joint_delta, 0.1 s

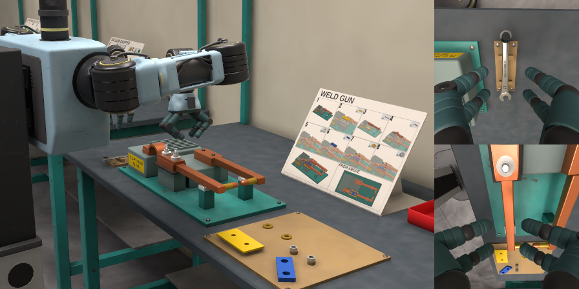R joints 96 9 -98 89 -84 93 -91, 420 9 163, -4 -16 -99, 99 -16 -1, 32, tips 19 -24 109, 19 24 109, -19 24 109, -19 -24 109. L joints 108 79 -117 101 -91 79 106, 449 426 130, 3 3 -100, 11 99 3, 49, tips 19 33 131, 19 -32 131, -19 -32 131, -19 33 131. Torso joints 764. Base. Camera -524 -1290 611, 60 75 -27, 78 -63 1

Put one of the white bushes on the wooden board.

R475403488394481486463501t500500500i500500500m500500499r500500500 L500500500501500501501501t500500500i500500500m500500500r500500500
